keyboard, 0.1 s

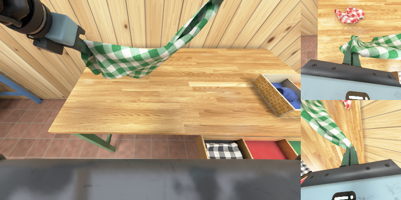R 162 52 337, -2 78 63, -1 -63 78, 2. L -202 166 305, 10 80 60, 96 8 -26, 3. Base. Head 0 55. Camera 1245, 0 82 57, 100 0 0

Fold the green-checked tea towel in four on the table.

R> d2 f12 s5 k2 x2 L> a10 r11 s2 z3
